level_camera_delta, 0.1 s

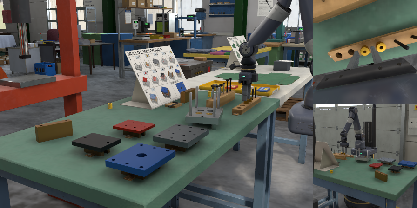R 415 350 1571, 0 100 0, 52 0 85, 37. Base. Camera 1252, 0 23 97, 100 1 0

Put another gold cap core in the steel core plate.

R500500500500500500481 B500500500
